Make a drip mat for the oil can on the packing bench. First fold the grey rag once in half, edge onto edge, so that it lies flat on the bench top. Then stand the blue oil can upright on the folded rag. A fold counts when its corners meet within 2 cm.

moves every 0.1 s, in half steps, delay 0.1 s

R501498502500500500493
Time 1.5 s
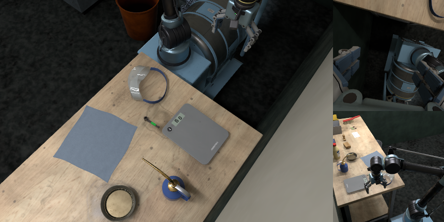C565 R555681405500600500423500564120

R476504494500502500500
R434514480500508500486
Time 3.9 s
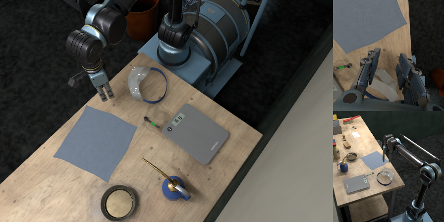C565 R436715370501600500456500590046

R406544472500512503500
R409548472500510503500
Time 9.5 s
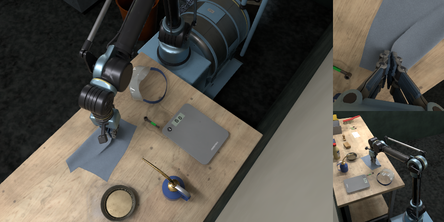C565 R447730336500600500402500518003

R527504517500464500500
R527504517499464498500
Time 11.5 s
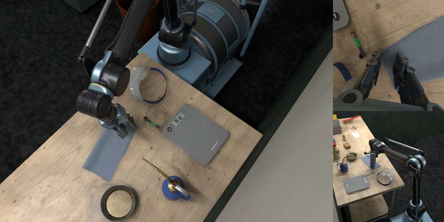C565 R460733342528595511411530467030

R533494512
R536496512
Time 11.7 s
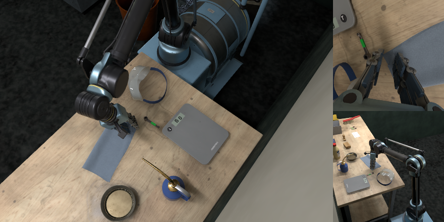C565 R463733343532594512412534467030

R533502512
R525506508
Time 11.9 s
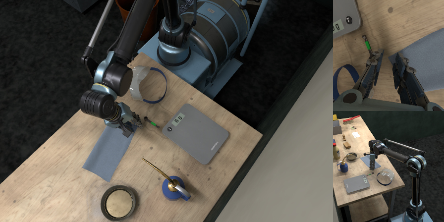C565 R466733344532594512412534467030

R515506506
R509504505
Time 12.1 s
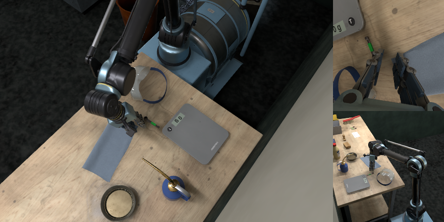C565 R469734344532594512412534467030

R508496504
R508474504498500507500
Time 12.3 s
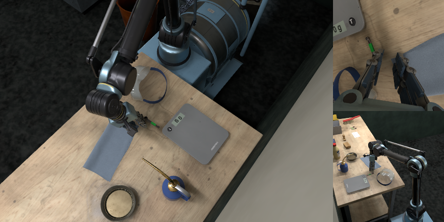C565 R469734345532594512412534467030

R508450501494500515521
R512436498489500525500
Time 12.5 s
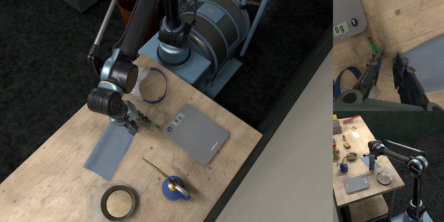C565 R470731345528595511411531467030

R512438495487500531540
R516438494486500533526
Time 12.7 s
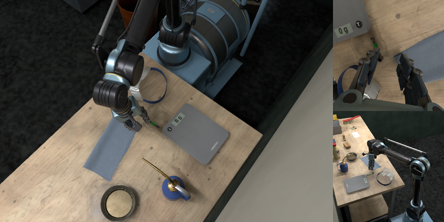C565 R471724344519598507408520466054

R515442493487500531500
R512462498491500520500
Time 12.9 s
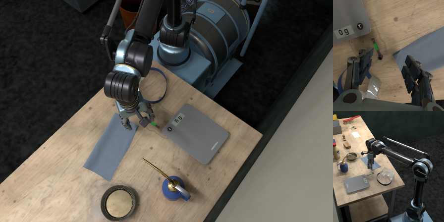C565 R472718343507600503407507465076

hold
R501498502
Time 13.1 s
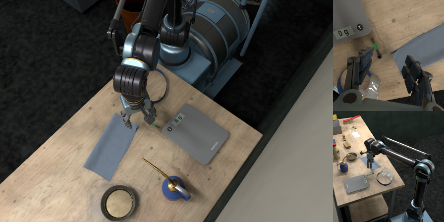C565 R473715343500600500406500465076

hold
hold
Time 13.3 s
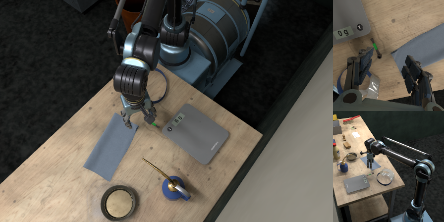C565 R473715343500600500406500465076

hold
R515460477500490500500
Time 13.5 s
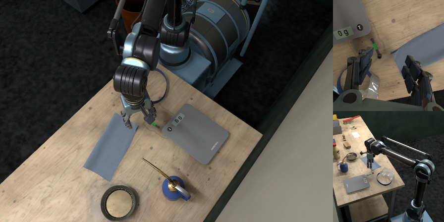C565 R473715343500600500406500465076

R531424453500478500500
R541414440500474500500
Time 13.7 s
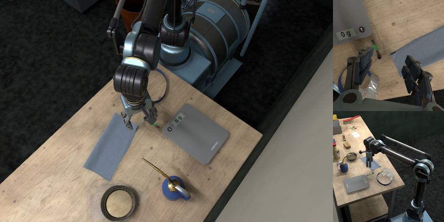C565 R475709339501600500408501460076

R543420436500474500503
R545428429498474501500
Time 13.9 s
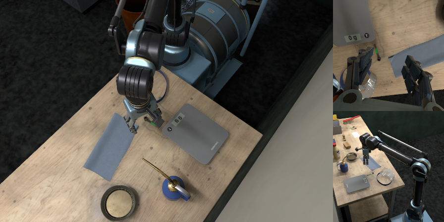C565 R479700333500600500413501451076

R548434423498474501500
R553444420499474498500
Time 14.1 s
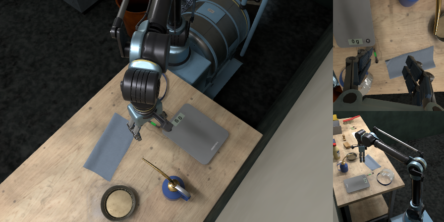C565 R483693325500600500418500443079

R555456416499476498500
R558470410499476498500
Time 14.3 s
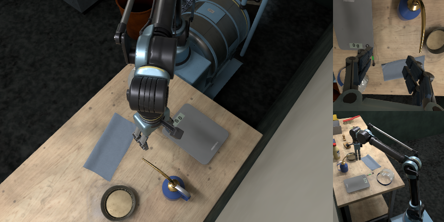C565 R489687315500600501423500436079

R558482407499474498500
R560496406500474500500
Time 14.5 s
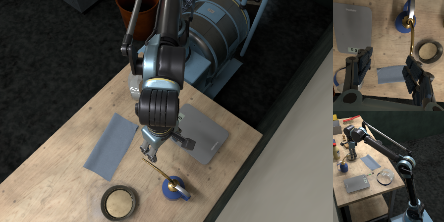C565 R494684305500600501430501429079

R556506414498476501500
R536506446497484500500
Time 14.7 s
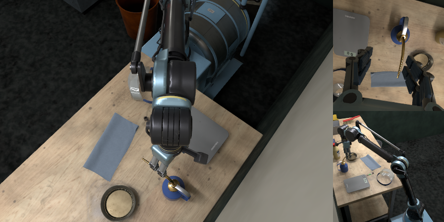C565 R500684295500600501437501423079

R514502483
hold
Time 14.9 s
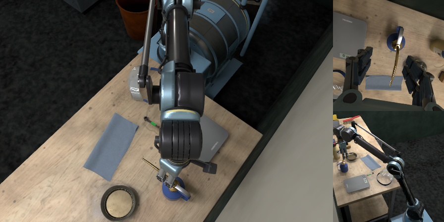C565 R503685291500600501441500420079

hold
R495536481500498500500
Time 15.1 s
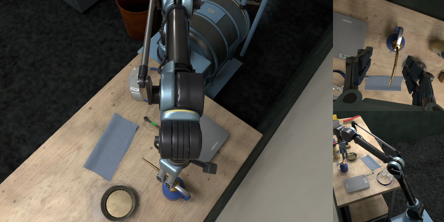C565 R503685291500600500440500420079

R492576462500498500492
R495598465500498500500
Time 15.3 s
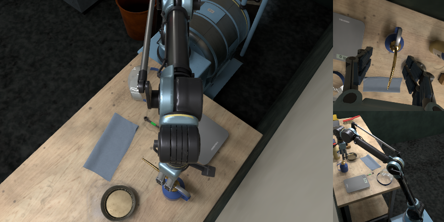C565 R502691287500600500441500419079

R503592485500498500486
R506578492
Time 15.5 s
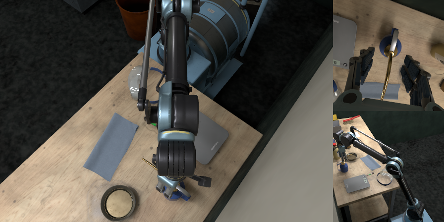C565 R502701284500600500442500419068

R506556498
R503528500
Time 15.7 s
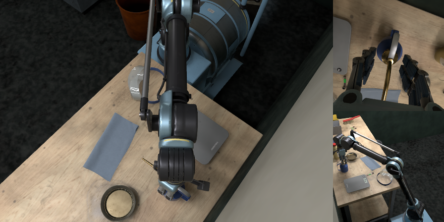C565 R502710284500600500442500419064

R501508502
hold
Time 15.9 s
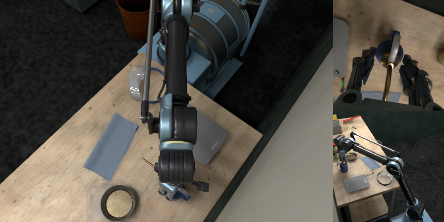C565 R502712284500600500442500419064

R501496502500500500460
R503496500500500500460
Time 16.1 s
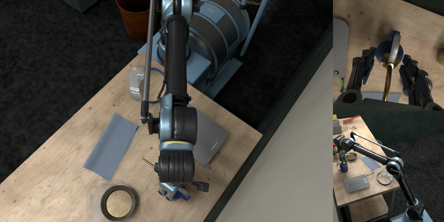C565 R502712284500600500442500419064

R503498500500500500460
R503498503500500500460
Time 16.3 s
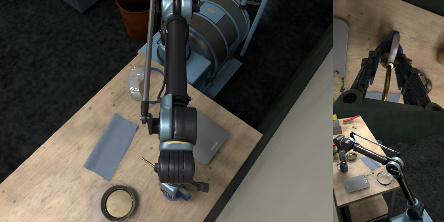C565 R502712283500600500442500419039

R501494504500500500490
R501476504500500500490
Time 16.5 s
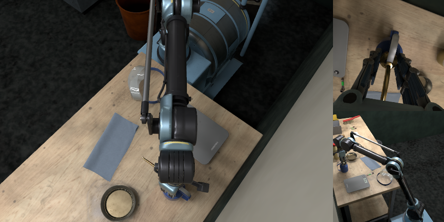C565 R502712284500600500442501419039

R497454505500500500490
R489440512
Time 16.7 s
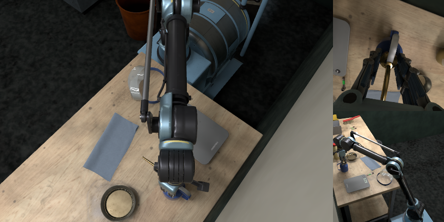C565 R502709284500600501442501419039

R483436514
R489456512
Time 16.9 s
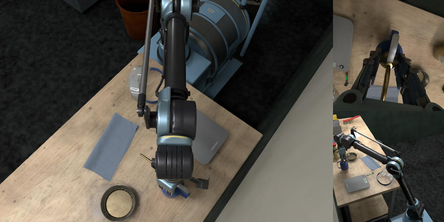C565 R500703285500600501442501419039

hold
hold
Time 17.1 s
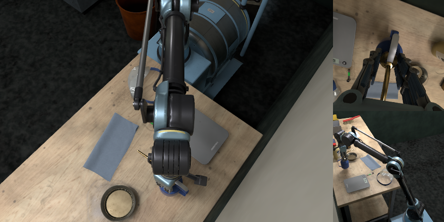C565 R499700286501600500442501419039

hold
hold
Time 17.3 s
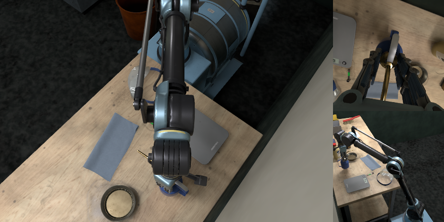C565 R499700286500600500442501419039

R463492528
R424488556
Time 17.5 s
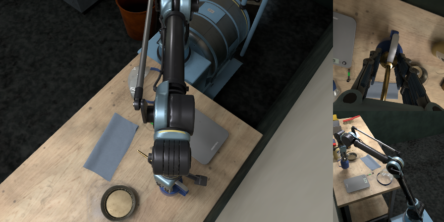C565 R499700286500600501442501419039

R405484571
R411488569
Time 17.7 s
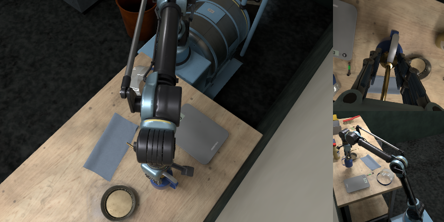C565 R489699293501600500442501419039

R410488567
R410490567
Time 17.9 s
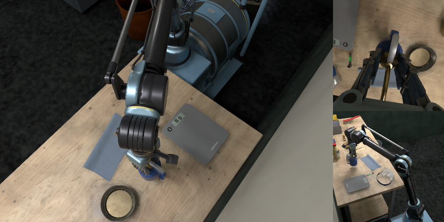C565 R480698301501600500442501419039

R410490567
R410492567
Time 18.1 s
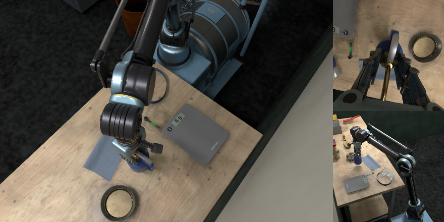C565 R470698308501600500442501419039

R410498567
R413508564
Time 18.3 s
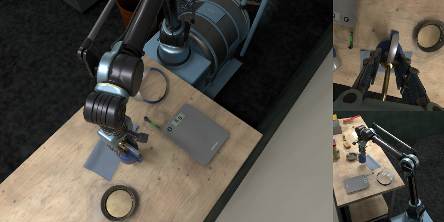C565 R460698315501600500442501419039

R428530555
R448552541
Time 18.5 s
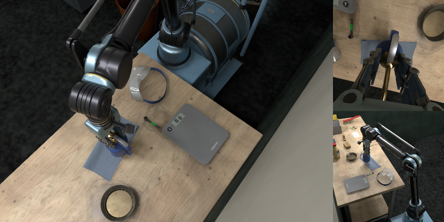C565 R451700321501600500442501419039

R472554523
R491540510
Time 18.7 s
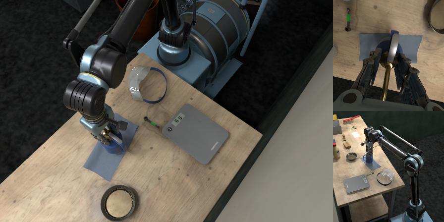C565 R446707325501600500442501419039

R500522503
R503510500
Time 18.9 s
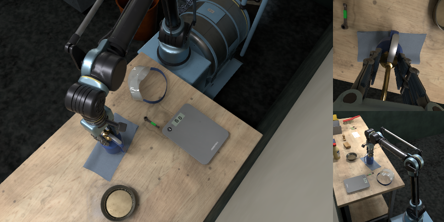C565 R446711326501600500442501419039

hold
hold
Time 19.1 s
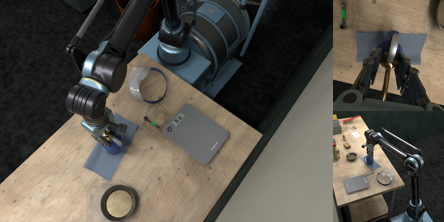C565 R446712326500600501442501419039

hold
hold
R501500502498500501536
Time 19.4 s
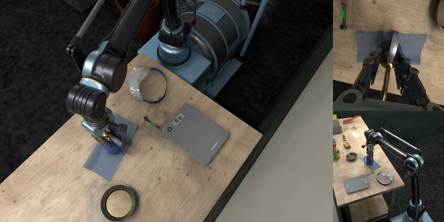C565 R446712325501600501442501419039

hold
hold
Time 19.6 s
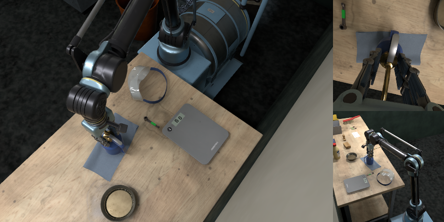C565 R446712326500600500442500419045

R501496502
hold
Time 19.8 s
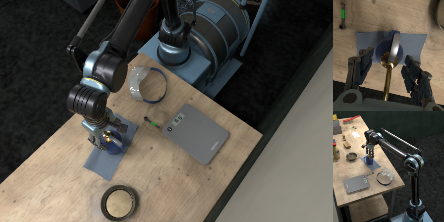C565 R446712325500600500442500419075

hold
R501492502500500500506
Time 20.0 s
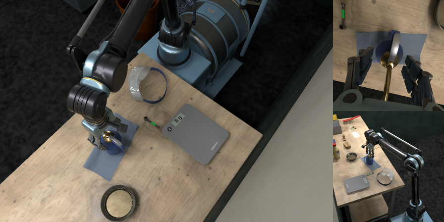C565 R446712325500600500442500419075

R501466502
R501436504500500500509
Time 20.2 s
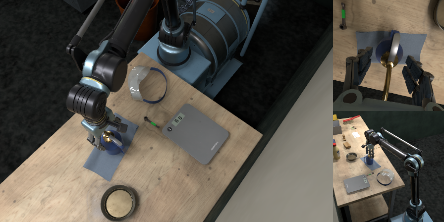C565 R446711325500600500442500419081

R504418507
R505414509500500500507
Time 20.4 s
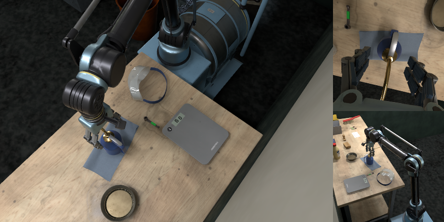C565 R446703326500600500442500419087

R506412513
R507414518500500500507
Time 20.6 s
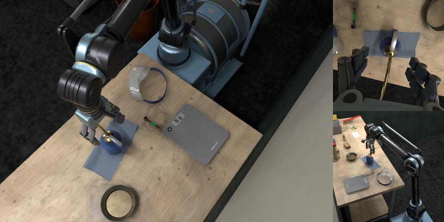C565 R446694327500600500442500419094

R513418528
R515426534
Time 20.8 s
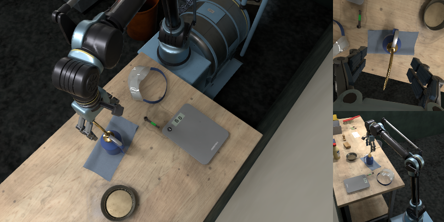C565 R447685329500600500442500419100

R510454525
R505484509
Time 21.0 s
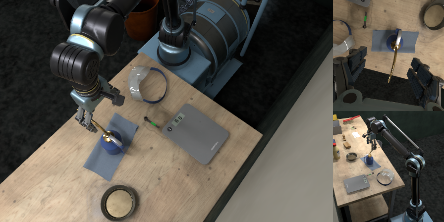C565 R449678332500600500442500419100

hold
hold
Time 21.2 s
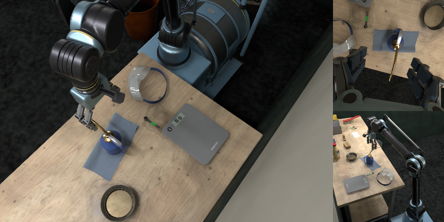C565 R449677332500600500442500419100

hold
hold
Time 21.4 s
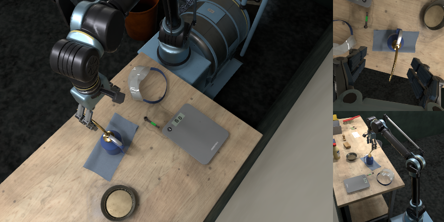C565 R449677332500600500442500419100

hold
hold
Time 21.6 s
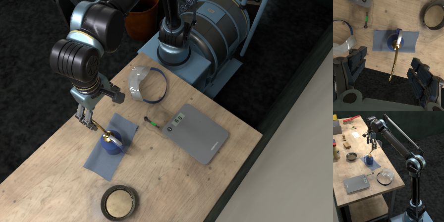C565 R449677332500600500442500419100

hold
hold
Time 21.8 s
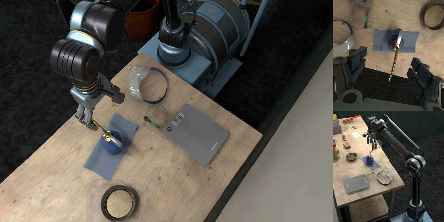C565 R449677332500600500442500419100

done
